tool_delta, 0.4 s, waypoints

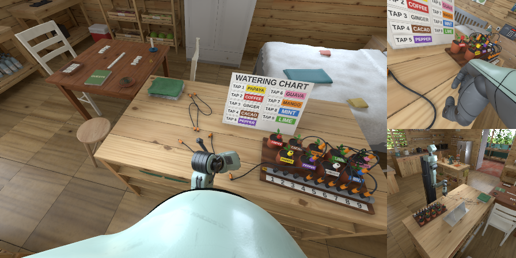R 147 698 329, -2 97 23, 97 -3 22, 12, tips 22 34 129, 23 78 131, 8 52 89, -13 48 80. Base. Camera 1575, 0 79 61, 100 0 0

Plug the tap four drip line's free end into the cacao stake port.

R433524514497486524501t500499500i500500500m500500500r500500500 B500500500
